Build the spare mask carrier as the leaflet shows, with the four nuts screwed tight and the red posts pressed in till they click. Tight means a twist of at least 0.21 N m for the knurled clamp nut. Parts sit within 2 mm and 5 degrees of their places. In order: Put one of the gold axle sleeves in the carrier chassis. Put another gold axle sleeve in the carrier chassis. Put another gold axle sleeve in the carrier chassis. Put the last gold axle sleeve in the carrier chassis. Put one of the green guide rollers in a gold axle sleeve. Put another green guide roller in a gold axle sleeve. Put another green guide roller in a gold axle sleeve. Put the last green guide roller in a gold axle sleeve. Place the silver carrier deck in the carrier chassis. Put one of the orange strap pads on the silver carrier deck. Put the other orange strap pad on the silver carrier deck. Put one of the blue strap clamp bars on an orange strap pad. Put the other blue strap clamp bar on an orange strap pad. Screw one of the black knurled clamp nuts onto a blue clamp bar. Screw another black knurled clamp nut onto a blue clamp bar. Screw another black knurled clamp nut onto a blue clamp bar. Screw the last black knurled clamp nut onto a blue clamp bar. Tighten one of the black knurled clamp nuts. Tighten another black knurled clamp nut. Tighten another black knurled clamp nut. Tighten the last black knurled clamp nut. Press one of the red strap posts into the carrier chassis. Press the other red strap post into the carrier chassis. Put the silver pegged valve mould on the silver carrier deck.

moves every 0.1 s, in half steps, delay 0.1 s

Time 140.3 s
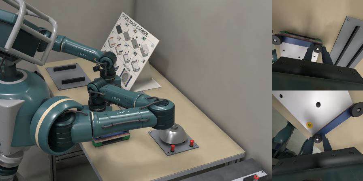C530 R474739568500600499598500478029e530675519 L481738626501600501597499524028e408670640

R498500503501620498500 L497502500500618503500
R499500504500620500500 L497502500500618503500
R500500503500618500500e500498500 L497502500500616503500e503504500
R500500503501618498500 L498502499500616503500
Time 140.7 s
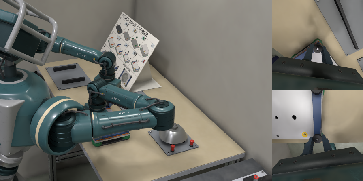C530 R473739569499600499544500410029e530676519 L481738626502600500581499441028e407672641

R502502504501618498500 L497502500500616503500
R502500504500610500500 L497502500500608503500
R500500503500570500500 L497502500500568503500
R502500501500526500500
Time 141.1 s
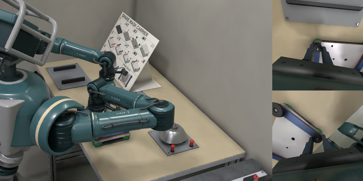C530 R473739569499600499465499406029e529677519 L481738626502600499514499401028e407674641

L498502499502504501500
hold
R502500501500492500510 L498502499502492501510
R500500500500450500507e499490502 L498502499502450501508
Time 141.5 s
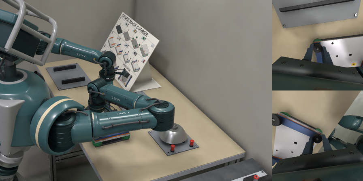C530 R473739569499600499461499408030e530677519 L481738626501600499509499400028e407674641

R500500497500406500500 L500500500502406501500
R500500497500386500500 L502498501500386500500e502488497
R500502497500382500500 L500500500501384498500
R500502497500382500500 L500498500501384498500
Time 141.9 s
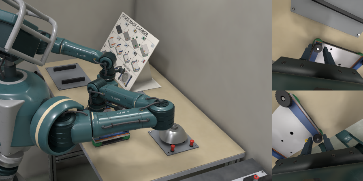C530 R473739569499600500528500404036e529676519 L481738626500600500570500429038e407672641

R502500497500382500500e500494497 L500498500500384500500
R504500498500380500500 L502500501500384500500
R501500498500382500500 L501500498501384498500e504484495
R501500498498382499500 L501500498501384498500
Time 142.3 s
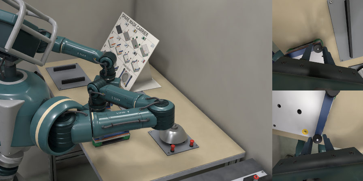C530 R474740568500600499592500461036e530676518 L481738626500600501600500507036e408670640

R503500500498382499500 L500500500501384498500
R503500502500380500500 L499500502500382500500
R502500501500380500500e500498497 L502500501500382500500
R502500501500382500500 L502500501501384498500e504488495
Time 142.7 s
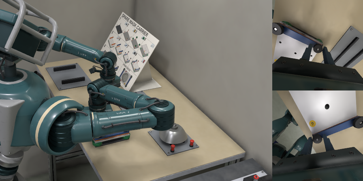C530 R474739568501600500588500547036e530676518 L481738626499600501558500581036e409669639

R502498501500382500500 L500498500501386498500
R502498501500382500500 L500498500501384498500
R500502503497382500500 L500502500500384500500
R500500503498382499500e499494502 L500500503501384498500
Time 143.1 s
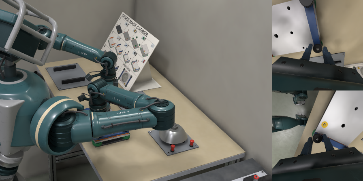C530 R475739569501600501520499598036e530676518 L481738626499600500476500597036e409666639

R500500503500382500500 L500500500501384498500e502482494
R499500502500380500500 L498498499501382498500
R499500502500380500500 L500498500501382498500
R499502502498382499500 L499502502498384499500
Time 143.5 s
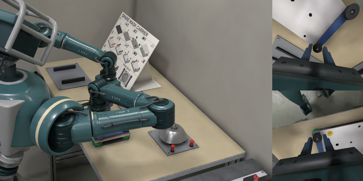C530 R474739569500600501437499577036e530675518 L481738626500600500410500544036e410662637

R499500502498382499500 L500500500498384499500
R496500502500382500500 L500500500500384500500
R497500500500380500500e499496502 L500500500500382500500
R498500499498382499500 L500500500500382500500e504476488
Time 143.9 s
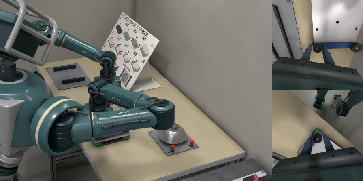C530 R474739570500600501400500500036e530675518 L481738626500600499408500460036e410659636

R497498500498390499500 L500498500500392500500
R498500499500432500500 L500498500500434500500
R500500500500474500500 L500500500500474500500
R500500500
